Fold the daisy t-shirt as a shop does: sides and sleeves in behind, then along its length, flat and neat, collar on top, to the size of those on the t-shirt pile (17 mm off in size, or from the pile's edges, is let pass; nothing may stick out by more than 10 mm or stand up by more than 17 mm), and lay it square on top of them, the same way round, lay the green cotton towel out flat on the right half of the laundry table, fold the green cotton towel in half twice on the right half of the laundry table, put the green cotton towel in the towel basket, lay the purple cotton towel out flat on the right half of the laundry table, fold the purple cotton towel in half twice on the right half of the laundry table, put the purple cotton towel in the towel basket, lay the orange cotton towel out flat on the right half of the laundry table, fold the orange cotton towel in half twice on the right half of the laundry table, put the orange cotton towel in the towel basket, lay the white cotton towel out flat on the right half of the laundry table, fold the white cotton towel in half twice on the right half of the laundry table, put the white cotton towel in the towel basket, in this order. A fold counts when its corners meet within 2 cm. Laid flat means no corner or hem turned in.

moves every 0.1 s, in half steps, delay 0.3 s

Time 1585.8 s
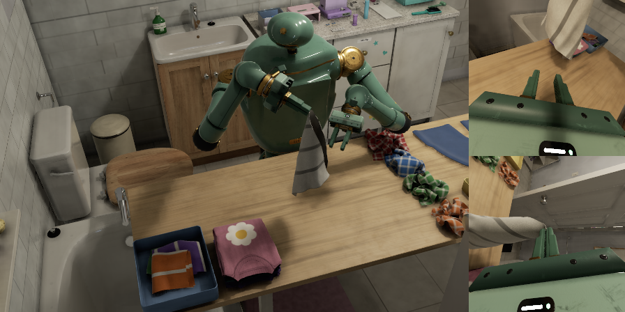C537 R540694553580537453532407481001e458735585 L568755585455547424414500551030e643777649

hold
hold
hold
hold
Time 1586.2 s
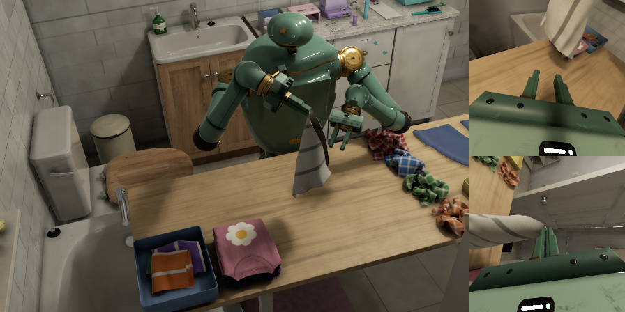C537 R540694553580537453532407481001e458735585 L568755585455547424414500551030e643777649

hold
hold
hold
hold
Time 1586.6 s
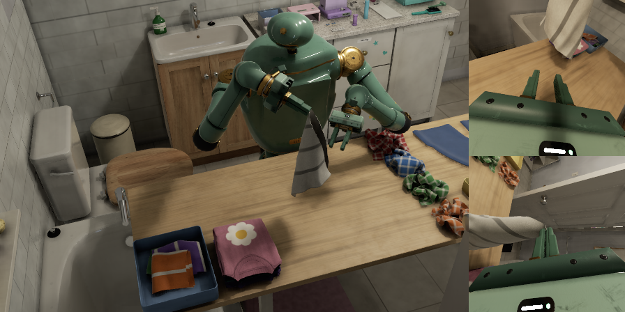C537 R540694553580537453532407481001e458735585 L568755585455547424414500551030e643777649

hold
hold
hold
hold
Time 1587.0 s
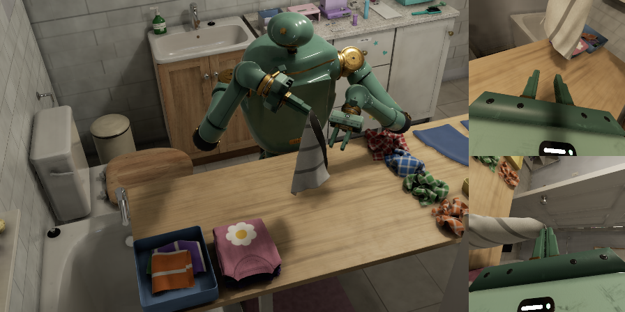C537 R540694553580537453532407481001e458735585 L568755585455547424414500551030e643777649

hold
hold
hold
hold
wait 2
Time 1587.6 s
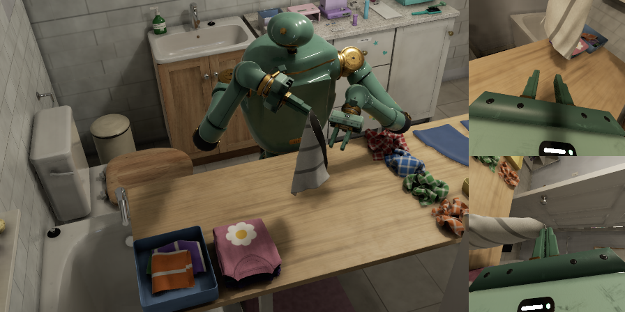C537 R540694553580537453532407481001e458735585 L568755585455547424414500551030e643777649

hold
hold
hold
hold
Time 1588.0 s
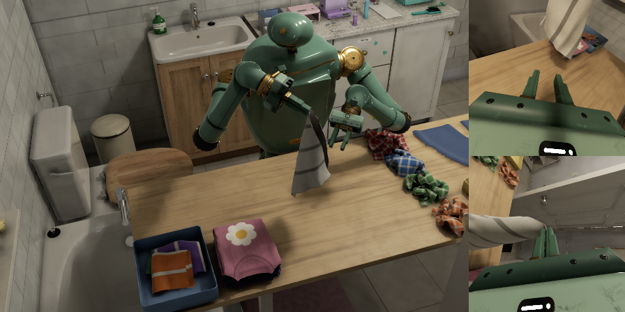C537 R540694553580537453532407481001e458735585 L568755585455547424414500551030e643777649

hold
hold
hold
hold
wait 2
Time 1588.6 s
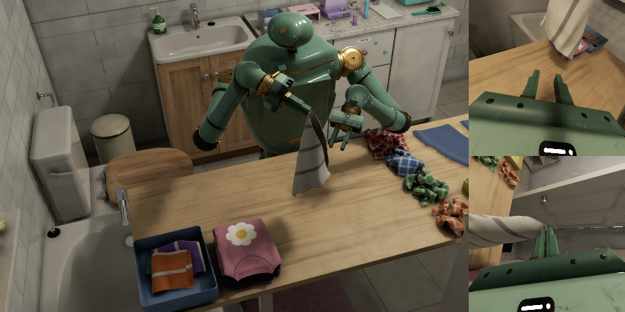C537 R540694553580537453532407481001e458735585 L568755585455547424414500551030e643777649

hold
hold
hold
hold
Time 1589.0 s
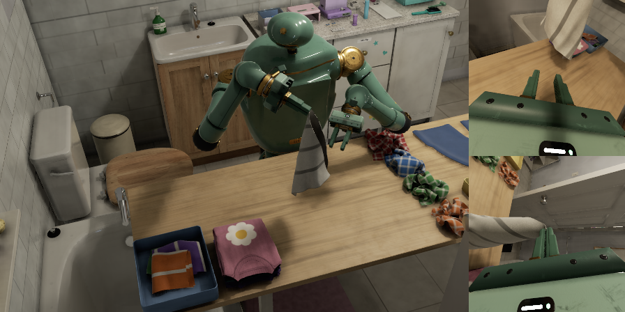C537 R540694553580537453532407481001e458735585 L568755585455547424414500551030e643777649

hold
hold
hold
hold
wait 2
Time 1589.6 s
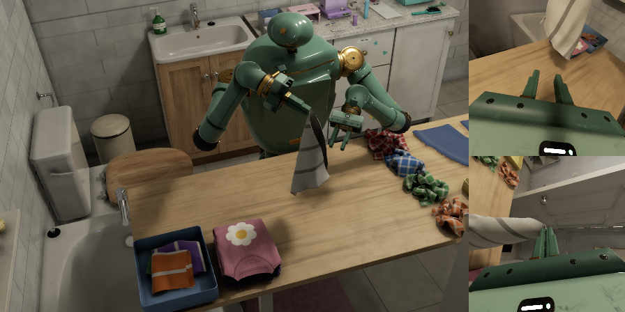C537 R540694553580537453532407481001e458735585 L568755585455547424414500551030e643777649

hold
hold
hold
hold
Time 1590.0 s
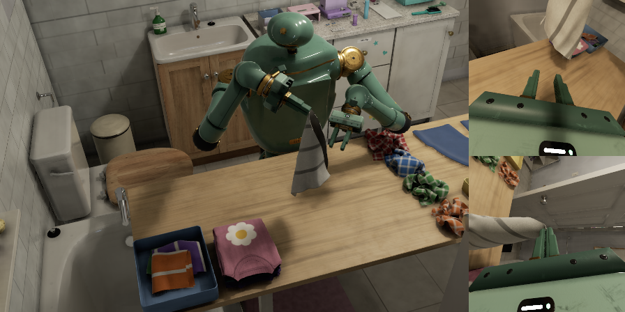C537 R540694553580537453532407481001e458735585 L568755585455547424414500551030e643777649

hold
hold
hold
hold
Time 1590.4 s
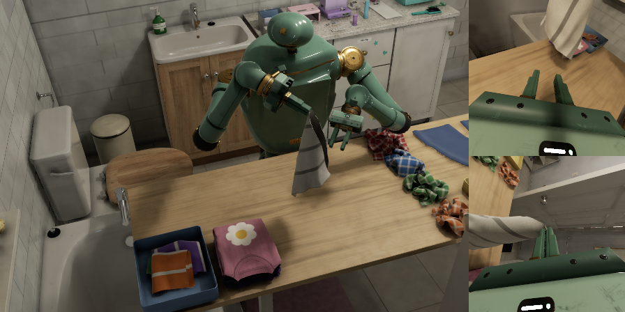C537 R540694553580537453532407481001e458735585 L568755585455547424414500551030e643777649

hold
hold
hold
hold
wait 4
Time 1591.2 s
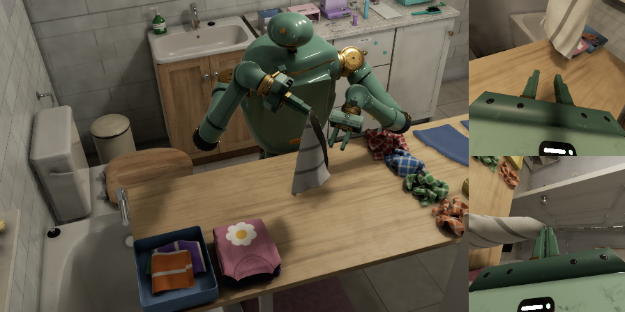C537 R540694553580537453532407481001e458735585 L568755585455547424414500551030e643777649

hold
hold
hold
L507496490496508501505
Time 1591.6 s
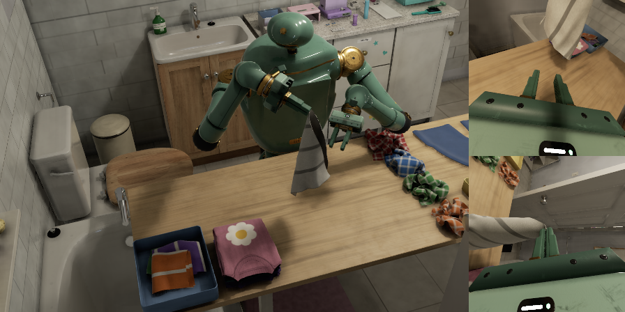C537 R540694553580537453532407481001e458735585 L568755585455547424414500551030e643777649

L516494477494516502500
L523490464491522505497
L527484455487528506500e517498522
L527484449487532506500e511496511
L521484450487532506500
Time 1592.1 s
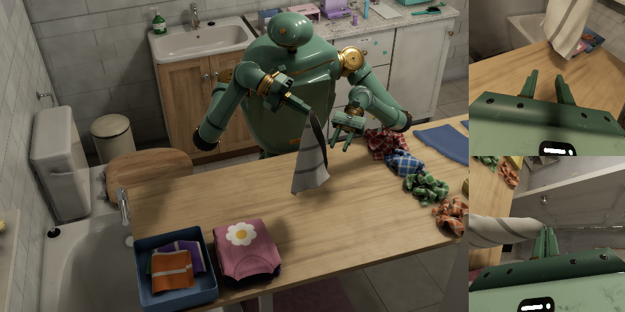C537 R539694553580537453532407481001e458735585 L570755583451545426417500555035e645777651

L517484450485530506500
R500498500 L511486451485530506500
L503486451487528506500
L496486449488524503500
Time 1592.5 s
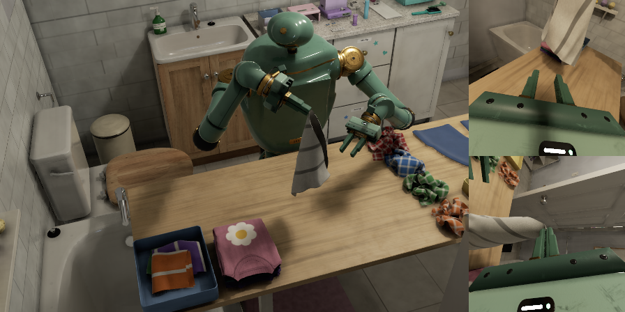C537 R540694553580537453532407481001e458735585 L575752572433537435431502573032e647775653

L487488447490522503500
L480488450490522503500
L473490454490522503500
L468492459490522503500
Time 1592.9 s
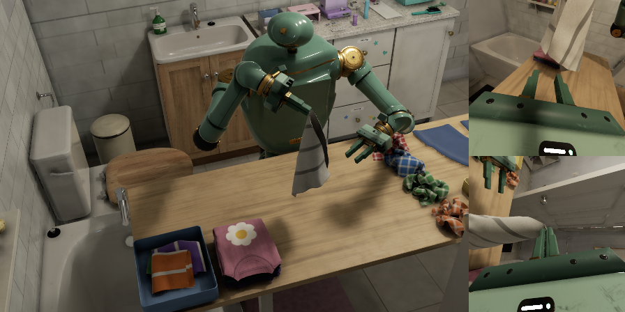C537 R540694553580537453532407481001e458735585 L576749561420529448447507585032e643773646

L469494471492514502500
L470498481496506501500
L472502489
L475506491
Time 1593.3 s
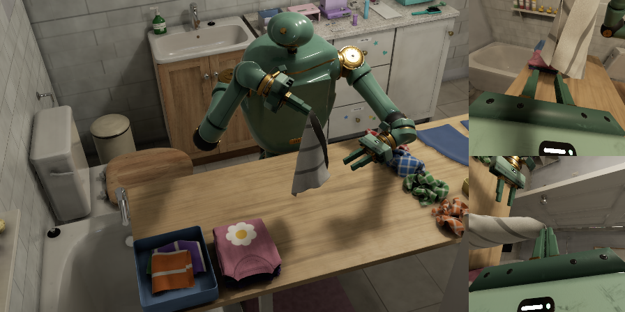C537 R540694553580537453532407480001e458735585 L570747551411523461463512592032e634769634

L479508493
L485506498
hold
L498500501
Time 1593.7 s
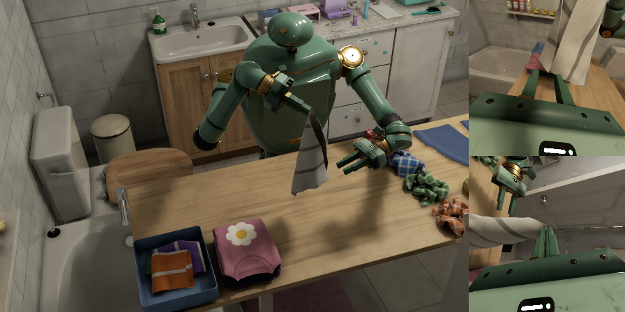C537 R540694553580537453532407481001e458735585 L564748547410522463465513593032e629768631

hold
hold
hold
hold
hold
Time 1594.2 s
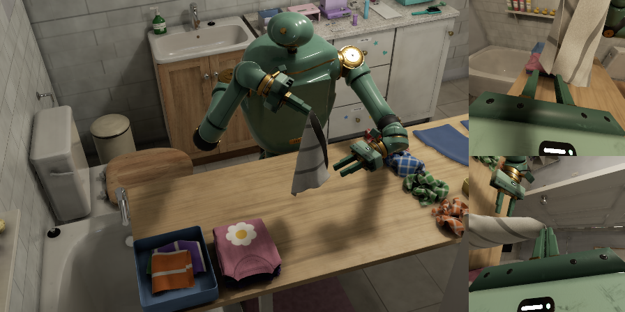C537 R540694553580537453532407481001e458735585 L562749547410522463465513593032e628768630

hold
L494498500
L487496497
L481498493
L477500492
L477502492
L481502493
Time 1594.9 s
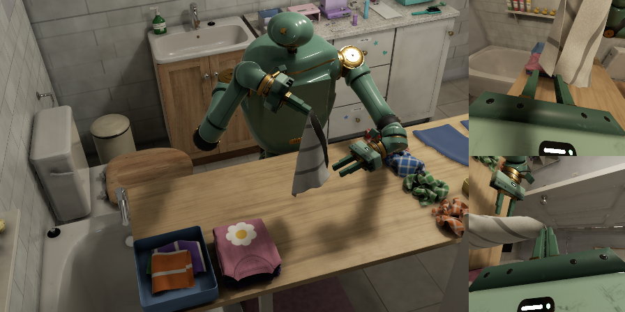C537 R540694553580537453532407481001e458735585 L561748546410522463465513593032e627768630

L484502494
L484502496
L486502496
L488502493
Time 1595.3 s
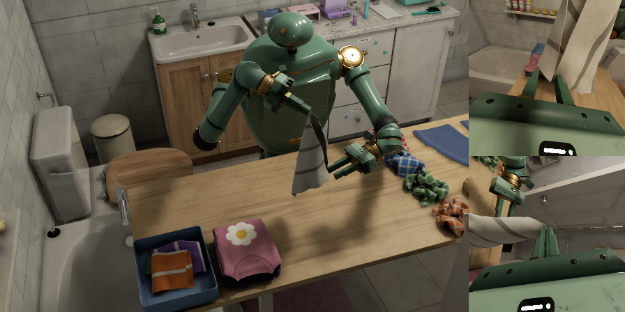C537 R540694553580537453532407481001e458735585 L556749544410522463465513593032e623768628

L488502495
L488502495
L489502497
L491500498
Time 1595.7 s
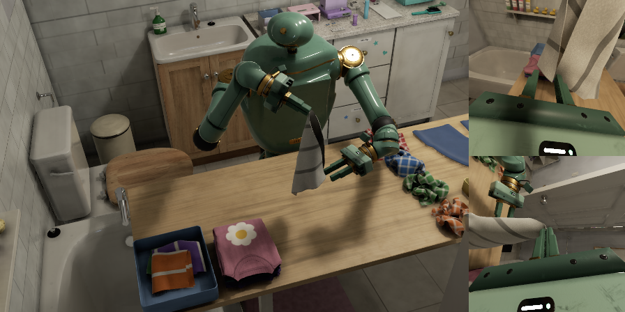C537 R540694553580537453532407481001e458735585 L554750543410522463465513593032e621767627

hold
L498498501
hold
hold
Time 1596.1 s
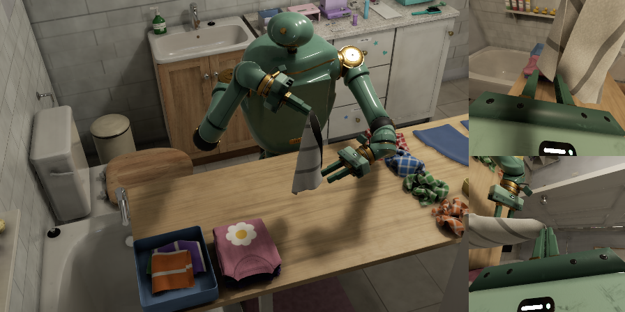C537 R540694553580537453532407481001e458735585 L551750542410522463465513593032e620767626

hold
hold
hold
hold
